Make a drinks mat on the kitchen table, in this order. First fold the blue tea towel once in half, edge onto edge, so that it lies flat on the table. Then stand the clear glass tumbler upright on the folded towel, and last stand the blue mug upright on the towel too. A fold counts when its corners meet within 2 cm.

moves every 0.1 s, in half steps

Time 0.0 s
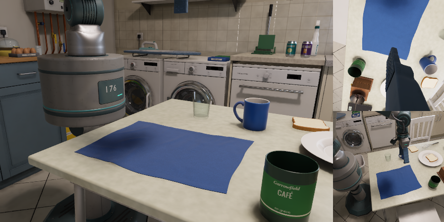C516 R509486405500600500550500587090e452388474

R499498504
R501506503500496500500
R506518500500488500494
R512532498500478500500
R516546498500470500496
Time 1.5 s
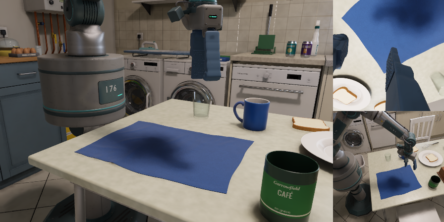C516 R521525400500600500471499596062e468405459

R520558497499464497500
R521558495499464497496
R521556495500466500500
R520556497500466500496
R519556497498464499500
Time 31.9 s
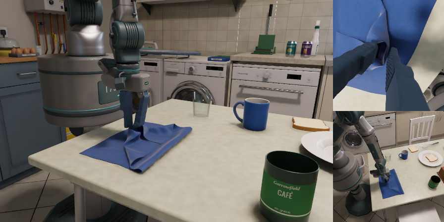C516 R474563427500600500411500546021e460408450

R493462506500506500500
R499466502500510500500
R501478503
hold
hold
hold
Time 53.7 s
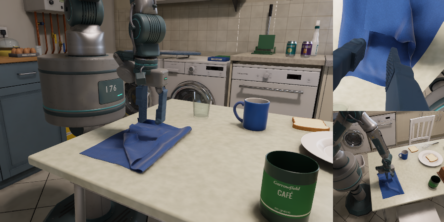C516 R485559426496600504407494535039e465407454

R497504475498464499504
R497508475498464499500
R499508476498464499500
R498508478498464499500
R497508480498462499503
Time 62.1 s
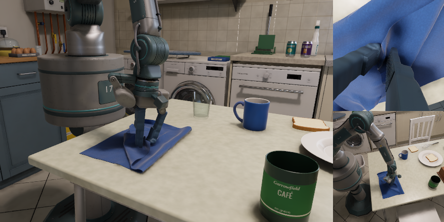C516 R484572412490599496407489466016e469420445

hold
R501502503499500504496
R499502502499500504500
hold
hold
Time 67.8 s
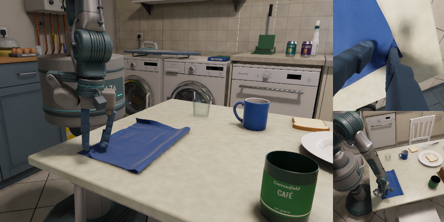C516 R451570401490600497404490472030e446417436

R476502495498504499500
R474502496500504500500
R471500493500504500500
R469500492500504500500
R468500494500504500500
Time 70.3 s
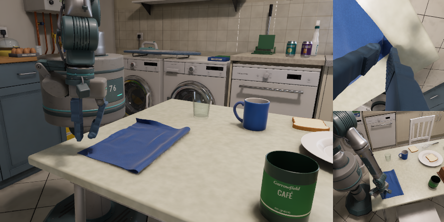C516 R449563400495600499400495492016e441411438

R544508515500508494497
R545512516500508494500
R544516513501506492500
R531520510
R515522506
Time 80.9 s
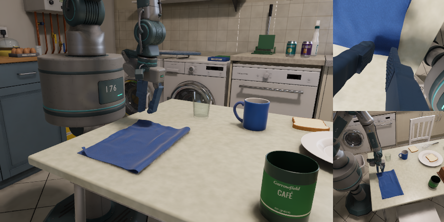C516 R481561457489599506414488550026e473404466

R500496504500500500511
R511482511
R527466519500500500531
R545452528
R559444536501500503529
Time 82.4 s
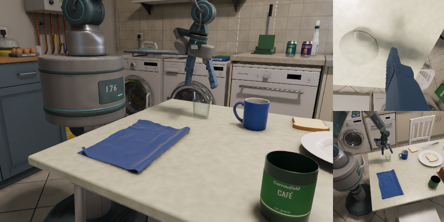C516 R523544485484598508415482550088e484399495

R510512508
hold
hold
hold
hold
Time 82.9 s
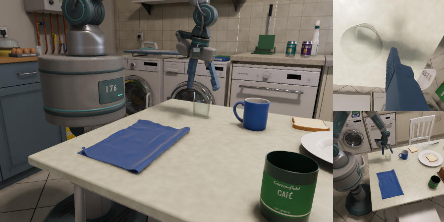C516 R524546486485598508415483549088e486401495

hold
R496498499
hold
hold
R498498499
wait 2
R498502499
R497510501
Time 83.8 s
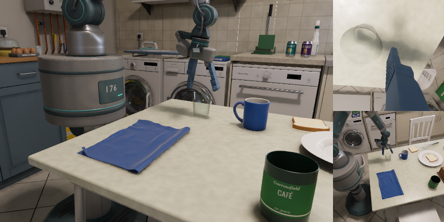C516 R524546486485598508415483549088e486401495

R499518502
R499522502
R500522500
R500522500
R500520500
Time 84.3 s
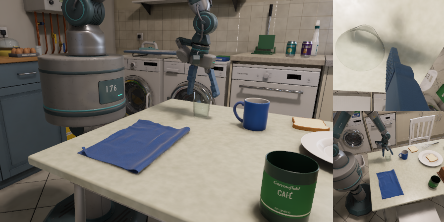C516 R525552486485598508415482550088e490405494

R500518500
R500512500
R499508497
R499502497
hold
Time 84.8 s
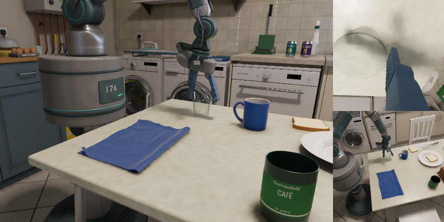C516 R525556486485598508415482549088e492408493

R498498499500500500494
hold
hold
hold
R497498501500500500495
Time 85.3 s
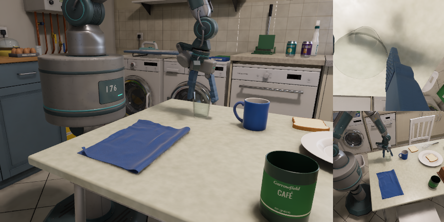C516 R525556486484598508415482549082e492408493

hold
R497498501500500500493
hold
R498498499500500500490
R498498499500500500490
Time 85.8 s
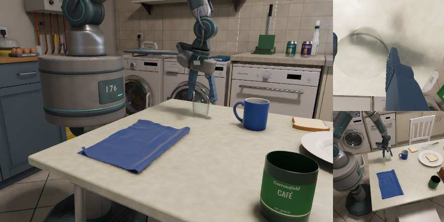C516 R525556486485598508415482550079e492408493

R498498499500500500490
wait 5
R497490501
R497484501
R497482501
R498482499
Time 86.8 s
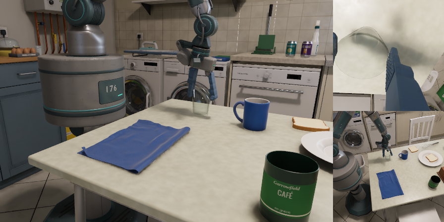C516 R525553486484598508415482550079e491406494

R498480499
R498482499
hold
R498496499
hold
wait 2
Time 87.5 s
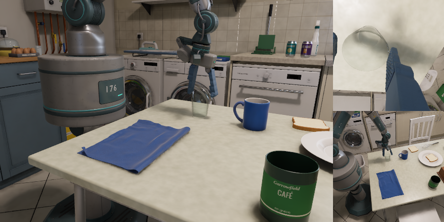C516 R525551486484598508415482550079e489405494

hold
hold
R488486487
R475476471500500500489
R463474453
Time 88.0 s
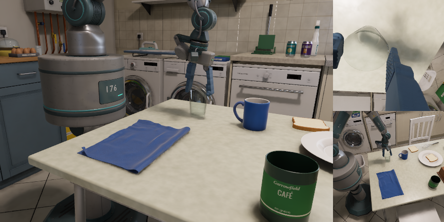C516 R522548482484598508415482550071e487403492

R456476442
R450482435
R446488434
R444494435
R443496432
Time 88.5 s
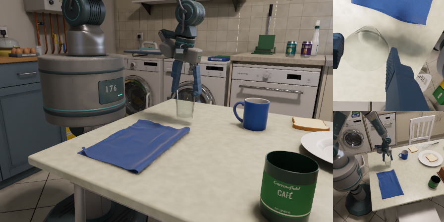C516 R508545464485598509415482550071e478399482

R443494431
R441492432
R441494432
R443496431
R443498431
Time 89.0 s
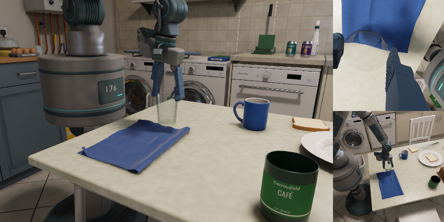C516 R492545445485598509415482550071e469398471

R443500432
R443500432
R443502432
R442502434
R442502434
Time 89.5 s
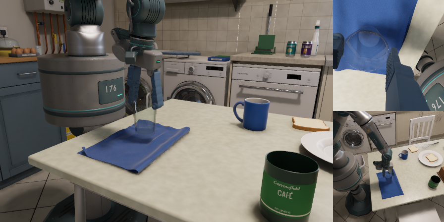C516 R476546426485598509415482550071e459399460

R446502436
R451504440
R460510448
R469520460
R477524472
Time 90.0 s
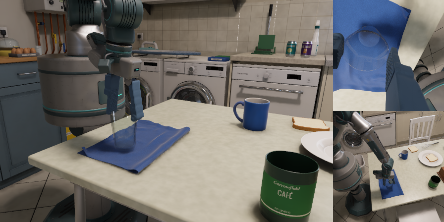C516 R465550411485598509415482550071e453404450

R484520481
R492510493
R496510500
hold
hold
R497504503
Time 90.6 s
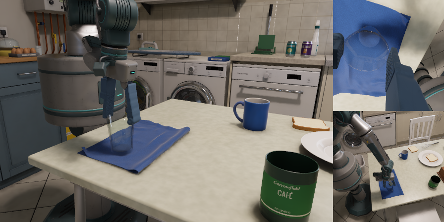C516 R464551409486599508415484549071e451405448

R497502503501500503515
R497504503
hold
hold
R500494504
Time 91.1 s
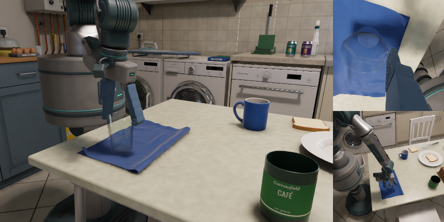C516 R463551409485598509415483549086e452406448

R498492506
R496488505
R495482502
R497474503
R499466504
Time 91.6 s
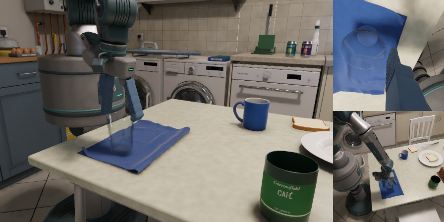C516 R463548410485598508415483549086e450403450

R499462504
R501462503
R501466503
R502478501
hold
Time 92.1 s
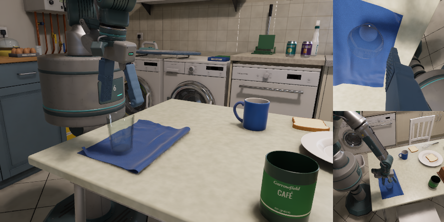C516 R463540410485598508415483549086e448398454

hold
hold
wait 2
R500498504
R500496506
hold
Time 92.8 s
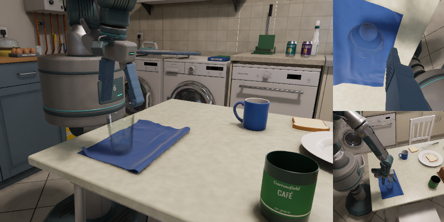C516 R463539410485598509415482549086e448398454

hold
hold
R520500508500500500497
R544500515499500497493
R568500524
R582500532497500497496
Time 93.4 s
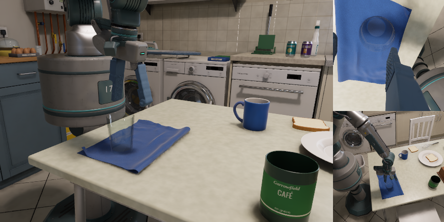C516 R472540413486599508415484549079e453399456

R590502533
R591502531498500495495
R593500532
R592500534498500495495
R592498534
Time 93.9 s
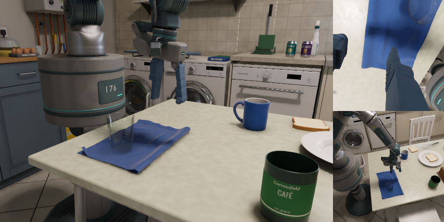C516 R497541421488599506414487550065e466402462

R590498533500500496496
R590500533498500493500
R592502534498500493495
R592502534498500495500
R591500531498500495495
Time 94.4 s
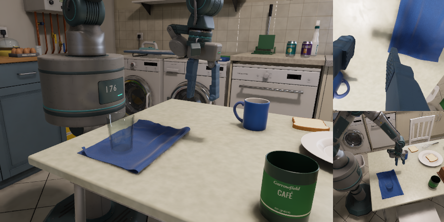C516 R523541430492600504414491550056e478406468

R590500533
R590500533498500495496
R591502531498500495500
R592502529498500493495
R591504531
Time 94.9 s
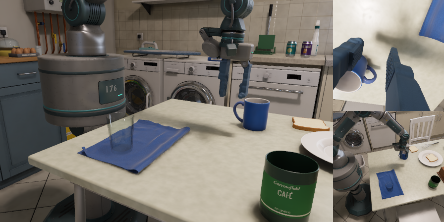C516 R548542439495600502414495550042e489414474

R591504531498500495495
R591502531
R587498530498500495497
R579500529498500495500
R569500527498500495500
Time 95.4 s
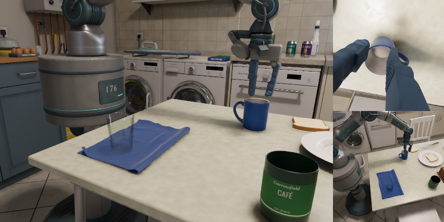C516 R573543447498600500413498550034e501426479

R552500520
R536498512
R516498504
hold
hold
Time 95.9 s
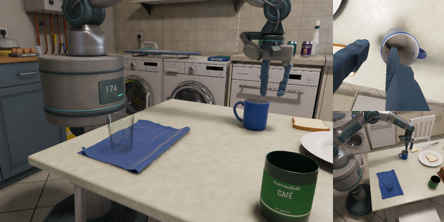C516 R582544450499600500414499550034e505432481

R497496501501500498500
hold
R498500499501500498496
R496504499
R496508499
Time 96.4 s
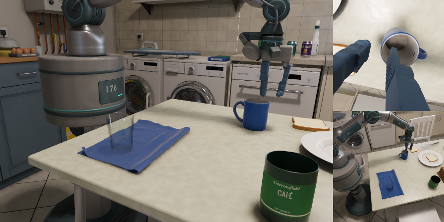C516 R581544450500600500413500550030e504432481

R496508499
R496510499
R496510499
R496508499
R498508499
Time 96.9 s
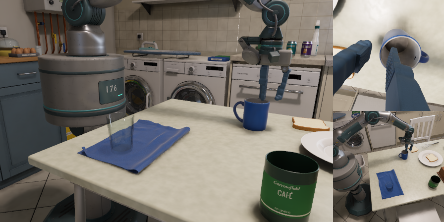C516 R581548450500600500413500550030e505434480

R498508499
R496508499500500500496
R496508500
R497508501
R498508499
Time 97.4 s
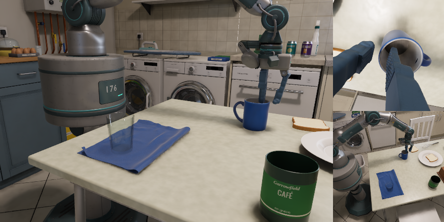C516 R581551450500600500413500550026e506435480

R498508499
R497510501
R497510501
R498508499
R499508497
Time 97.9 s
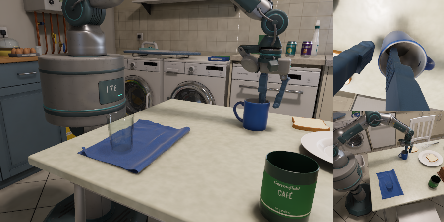C516 R581554449500600500413500550026e507438479

R498508499
R498508499
R498508499
R501510498
R501510498
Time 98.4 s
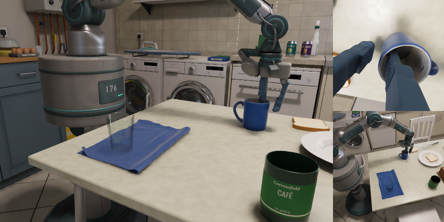C516 R582557449500600500413499550026e507440479

R501508498
R500504500
hold
hold
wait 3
R496496499
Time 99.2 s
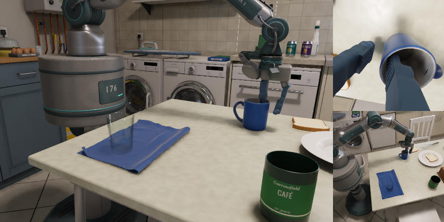C516 R582559449500600500413500550026e508442479

hold
R496498499
hold
hold
R500496500498500499494
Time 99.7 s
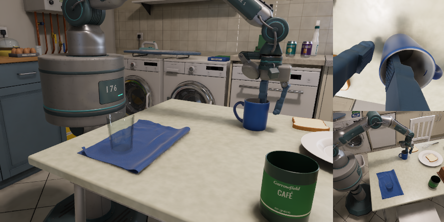C516 R582559448500600500413500550026e508442479

R502496501498500499489
R501496503500500500500
R501496503
hold
hold
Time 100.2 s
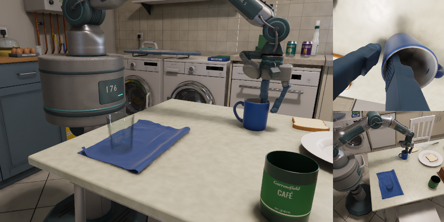C516 R583559449500600500413500550015e508442479

R498498499500500500485
hold
hold
hold
hold
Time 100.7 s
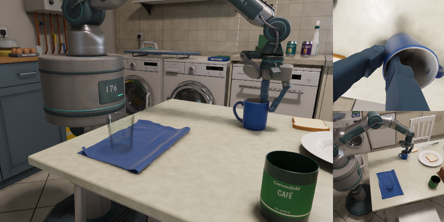C516 R583559449499600500413499550007e508443479

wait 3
R498494499
R498490499
R498484499
R497478501
R497478501
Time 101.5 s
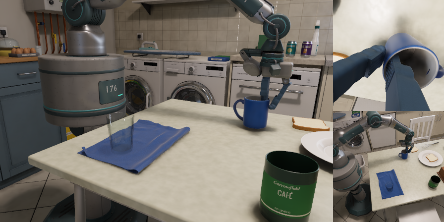C516 R583556449500600500413500550007e508441479

R498478499
R498484499
hold
hold
R485484500
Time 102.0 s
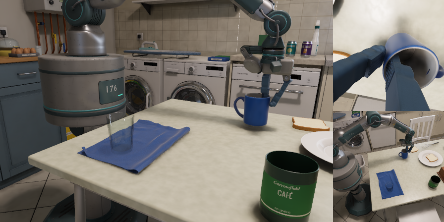C516 R583554449500600500413500550007e507439479

R469474496
R454468492
R443472491
R439480491
R435488492
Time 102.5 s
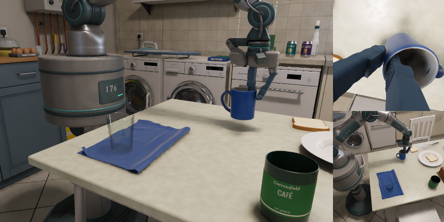C516 R569549446500600499413501550007e501427478

R433496489
R433498489501500503500
R433496491
R429494489
R427494489501500503500
